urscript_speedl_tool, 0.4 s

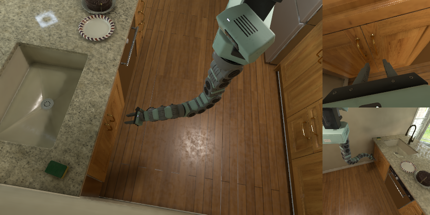R -138 1400 545, -74 67 12, 16 0 99, 46. Base. Camera 2074, 7 91 42, 100 -8 0

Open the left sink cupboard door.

speedl(in_tool([0.000, 0.000, 0.000, 0.00, 0.00, 0.00]), a=5)
rq_move(149)
set_base([0.138, -0.019, -0.041])
